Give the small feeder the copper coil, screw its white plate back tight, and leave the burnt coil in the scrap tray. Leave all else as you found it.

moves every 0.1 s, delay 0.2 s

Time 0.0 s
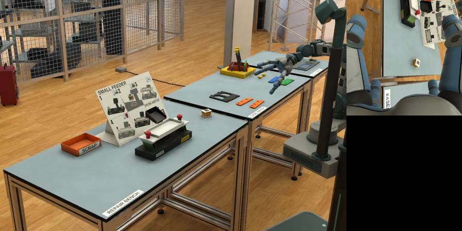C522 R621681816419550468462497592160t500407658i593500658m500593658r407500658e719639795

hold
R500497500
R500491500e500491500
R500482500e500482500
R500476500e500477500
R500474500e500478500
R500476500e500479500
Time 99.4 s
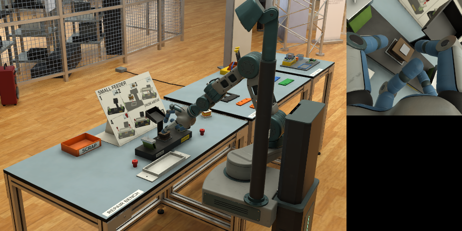C522 R496721744439567543559501581084t500448658i539500658m500552657r524500615e579626689

Rr500500491
R499501501r499500491
R495509504r499500493
R490517507r499500495
R488521509
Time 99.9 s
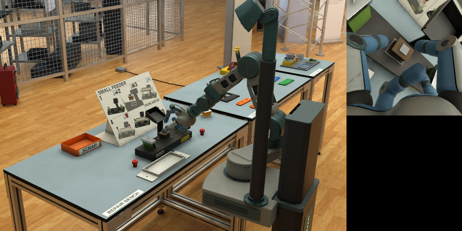C522 R496721745439567543559501581084t500448658i539500658m500552657r524500602e577627690

R489520508
R491516507
R492512505e489511506
R496506503
R499502501
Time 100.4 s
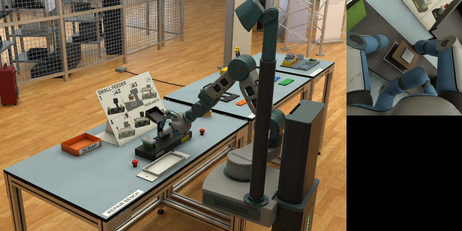C522 R490731749439567543559501581084t500448658i539500658m500552657r523500598e568632696

R500500500
hold
hold
hold
Rt500512500m500488500
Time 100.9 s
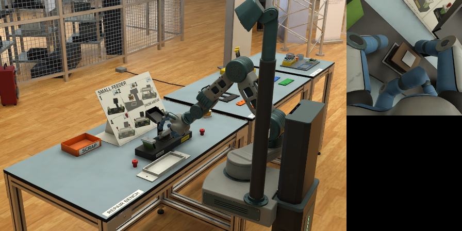C522 R490732749439567543559501581084t500448658i539500658m500552657r523500598e568633696

Rt500521500m500490504
Rm500490504
Rm500489503
Rm500484500
Rt500504499m500482497
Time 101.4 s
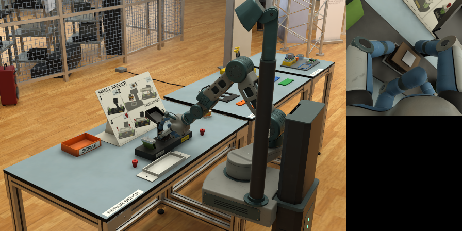C522 R490732749439567543559501581055t500467658i539500658m500542661r523500598e568633696

Rt500505499m500483497
Rt500506498m500480494
Rt500507498m500479493
Rt500509497
Rt500511497
Rt500513496
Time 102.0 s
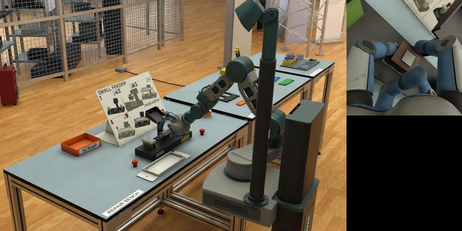C522 R490732749439567543559501581042t500468658i539500658m500530661r523500598e568633696

Rt500515495
hold
R500499500
R500493500
R501485499
R507474493
R512464487500499500500
R505455484500497499500
R492451483500494498500
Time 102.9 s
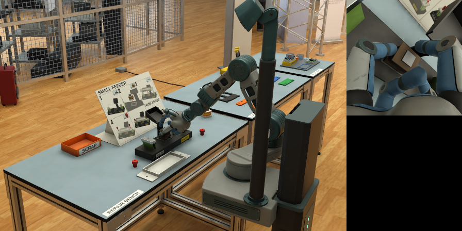C522 R491725747439567543559501581042t500469658i539500658m500530662r523500598e575628691

R479451484499492498500
R471454486499492498500
R461464489499492498500
R452475493499491498500
R446486497500491499500
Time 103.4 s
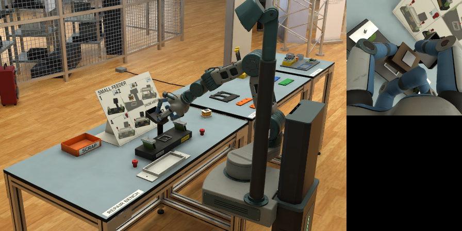C522 R484701739437569535549500587042t500469658i539500657m500530662r523500598e581623687

R445492500500492499500
R444496501500493499500e458515517
R444498502500493500500
R445499502500493500500
R444499502500492500500
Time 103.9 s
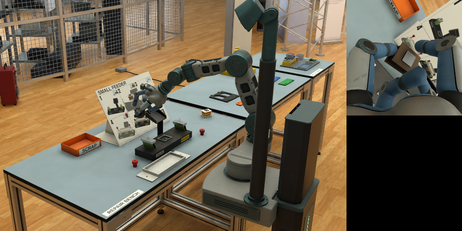C522 R455696738435572525535499593042t500469658i539500657m500530662r523500598e559629697

R444500502500492500500
R444502502500493500500
R445506503500493501500
R446511504500492501500
R449517506500492501500
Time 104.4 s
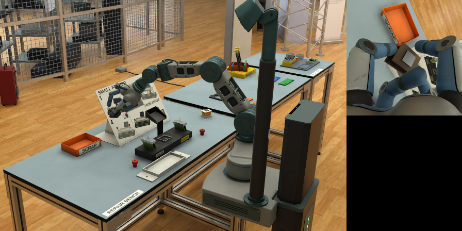C522 R425696738434573515522500597042t500469658i539500657m500530662r523500598e533639706

R451523507500492501500e452535517
R454530508500492501500
R458535509500493501500
R461538510500493501500
R463537509500493501500
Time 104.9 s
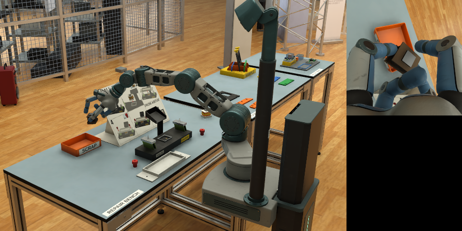C522 R399709741433574505508500600042t500469658i539500657m500530662r523500598e507657714

R470531508500494501500
R479522506500496502500
R490511504
R498503502500500501500
hold
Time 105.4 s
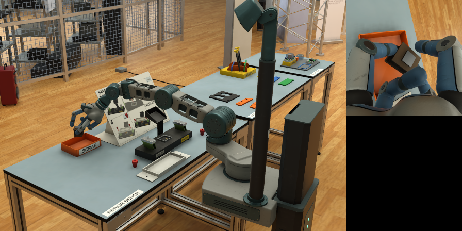C522 R383725744432573497497501600042t500469658i539500657m500530662r523500598e492674717

hold
hold
R500508500
R501517500
R501523500
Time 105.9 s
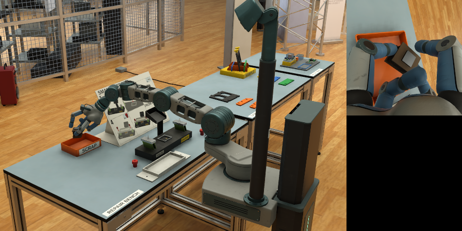C522 R383725744432573498497501600042t500469658i539500657m500530662r523500598e491674717

R500522501e500512501
R500521500e499514501
R500518500
R501513500
R501509500
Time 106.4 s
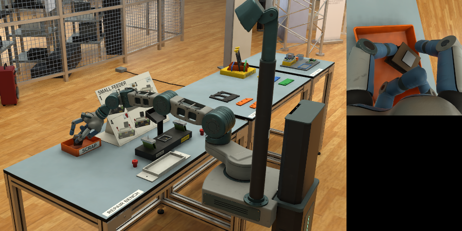C522 R383737745432573497497501600042t500469658i539500657m500530662r523500598e491680717

hold
hold
hold
Rt500486500m500505500
Rt500474499m500515500
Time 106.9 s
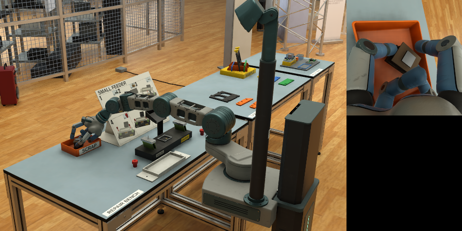C522 R383741745432573498497501600042t500469658i539500657m500530662r523500598e491681717

Rt500476497m500514499
R500501499t500483498m500514499
Rt500501500m500509498
R500501500t500507502m500504498
Rt500509501m500501497
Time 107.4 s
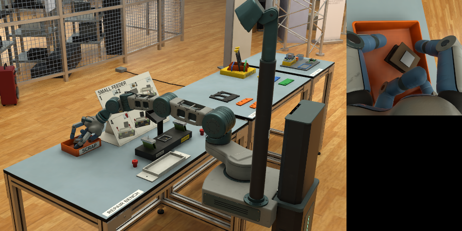C522 R383741744432573498497501600083t500443656i539500657m500545661r523500598e491681717

hold
hold
R500487500
R502473499
R510465495500501500500
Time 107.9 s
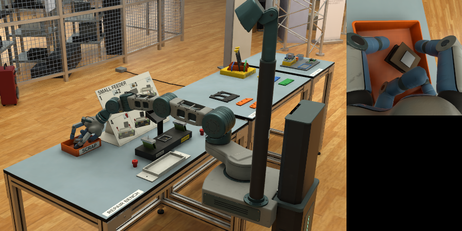C522 R383740745432573498497501600076t500452657i539500657m500547658r523500598e491680717

R520467489500503499500
R533471483500505499500
R543476477500506499500
R547479474501507499500
R547480473501507499500
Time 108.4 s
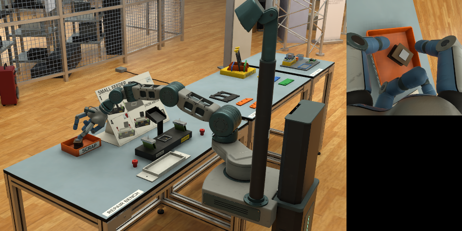C522 R393724740432573502503501600076t500452657i539500657m500547658r523500598e506660713

R546481473500507499500
R546481475500507498500
R546481475500507498500
R547481476500507499500
R549482483500508499500
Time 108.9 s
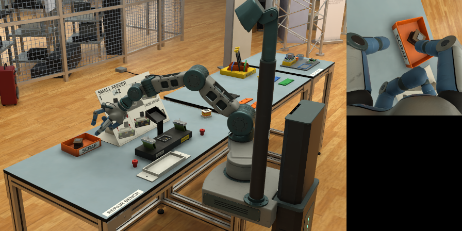C522 R419714727433574511516499599076t500452657i539500657m500547658r523500598e530640701

R551484491500508499500
R551488501500508499500
R551491511501509499500
R549494522501508499500
R546497529500508499500
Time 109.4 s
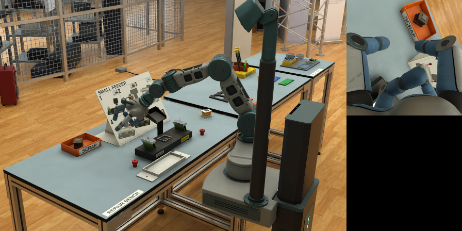C522 R446705722435573522530499595076t500452657i539500657m500547658r523500598e554628693

R544500534500508500500
R542500535500507500500
R542500535500507500500
R542500536501507500500
R543500536501507501500
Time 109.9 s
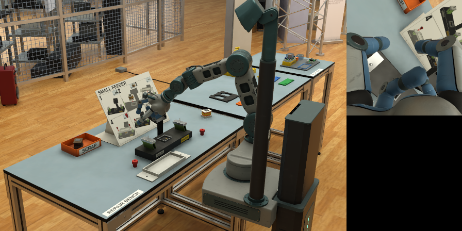C522 R470704738439573531543498590076t500452657i539500657m500547658r523500598e570624693

R543501535501507501500
R543500535501507501500
R543500536501507501500
R543500536501507501500
R542501536501507501500
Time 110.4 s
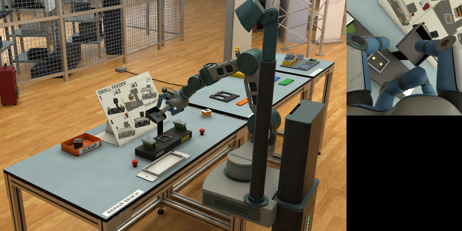C522 R493704758442571540554497584076t500452657i539500657m500547658r523500598e581623693

R541502536501507501500e514506505
R541503537501508501500
R540506538501508502500
R536509541501507502500
R533513543501507502500
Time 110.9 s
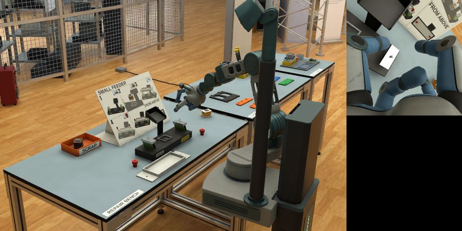C522 R515705777447569549565497576076t500452657i539500657m500547658r523500598e588626696

R531515543501507502500
R528518544502507502500
R525521545502507502500
R524522545502507502500
R523522545502507502500e502524531
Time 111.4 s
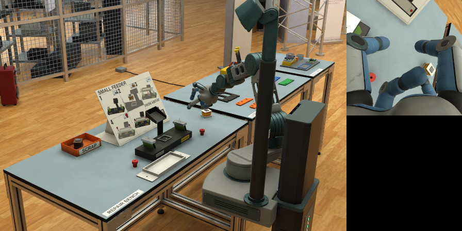C522 R531713801451566556574498567076t500452657i539500657m500547658r523500598e589632711

R523522545502507502500e503525530
R524522544502507502500e503527532
R522522544502507503500e503528531
R521522543502507503500e503529529
R517518535502506502500e502525523
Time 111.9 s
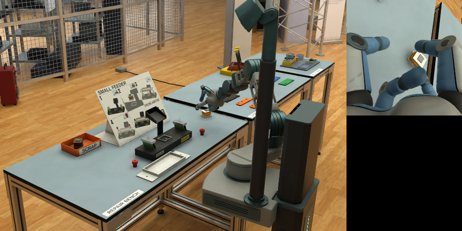C522 R544725825456563564582500557076t500452657i539500657m500547658r523500598e591646728

R512512525502504501500
R506506513
hold
hold
hold
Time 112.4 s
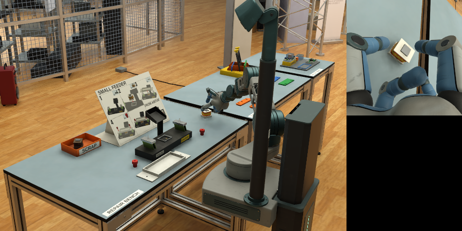C522 R551732839459561568586501551076t500452657i539500657m500547658r523500598e591654736

hold
R497509506500501500500
R495518513
R494521515500501500500
R494517512
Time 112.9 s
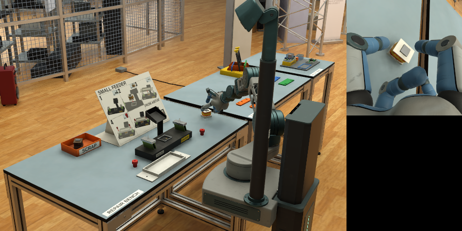C522 R550734840459560568586501551076t500452657i539500657m500547658r523500598e590657738

R495512509
R495510509
R497506506
R499502501
hold
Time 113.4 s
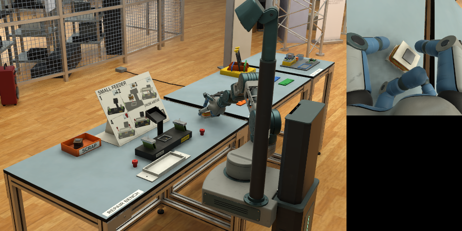C522 R547742846459561569586501550076t500452657i539500657m500547658r523500598e587664743

hold
hold
Rt500517500m500487502
Rm500490503
Rt500514500m500489502
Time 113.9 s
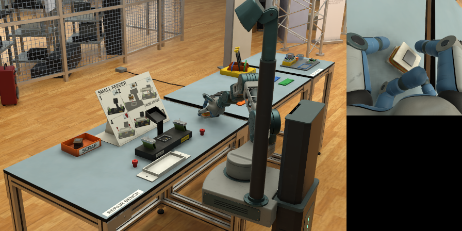C522 R547742846460560569587501550071t500455657i539500657m500545658r523500598e587664743

Rm500486500
Rt500502500m500484498
Rt500503500m500484497
Rt500504500m500482496
R499500500t500506499m500482495
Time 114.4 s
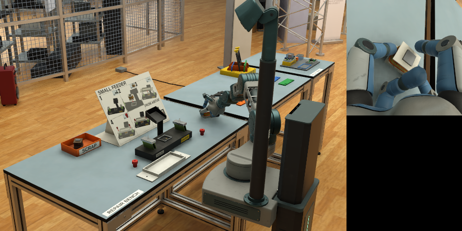C522 R547742846460560569587501550044t500467658i539500657m500530661r523500598e587664743

Rt500509497
Rt500513495
Rt500515493
Rt500517492
hold
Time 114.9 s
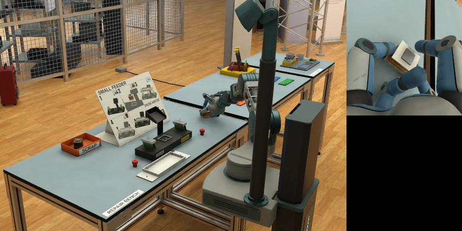C522 R547742846460560569587501550042t500468658i539500657m500529662r523500598e587664743

R500494500
R500482500
R497471492
R492466476500498500500
R487469463500496500500
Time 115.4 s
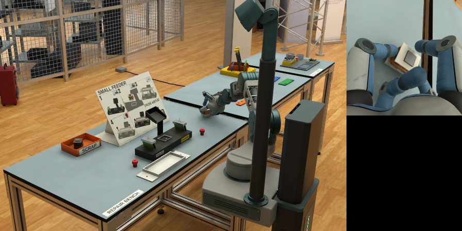C522 R547736845460561569587501550042t500472656i539500657m500533663r523500598e587659741

R484473456500495500500e504470467
R483476453500495500500
R483476452500495500500
R482477452499495500500
R482477452499495500500
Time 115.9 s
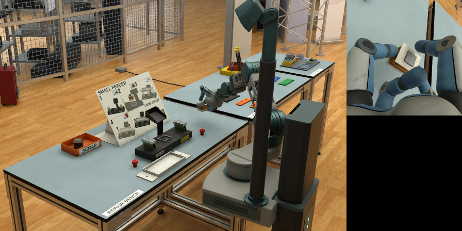C522 R539722823455560566583500556042t500472656i539500657m500533663r523500598e588643724

R483477453499495500500
R482478452500494500500
R480481452500494500500
R478484452499494500500
R476490452499495500500
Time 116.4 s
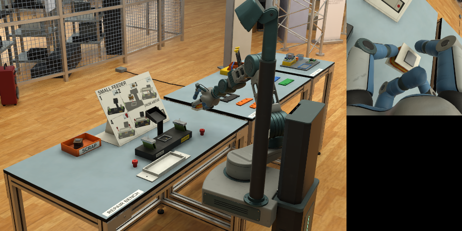C522 R530711797449561561577500564042t500472656i539500657m500533663r523500598e589630705

R473496452500495500500e499492473
R470502453500494500500
R470508455500494500500
R468513458500495501500
R467517459500495501500
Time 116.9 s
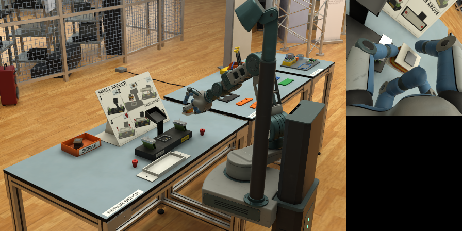C522 R515710773443561556570500571042t500472656i539500657m500533663r523500598e588625693

R468517460500495500500
R468518460500495500500
R468519465500496500500e475506498
R469521472500496500500e473510500
R475520484500497500500
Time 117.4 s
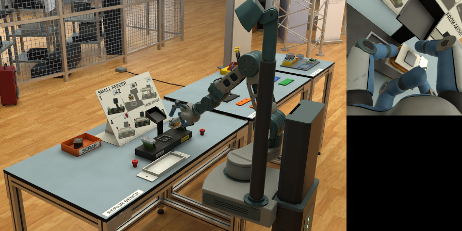C522 R498720752439560551564501577042t500472656i539500657m500533663r523500598e577626692

R482518498
R489513505
hold
R499500500
hold
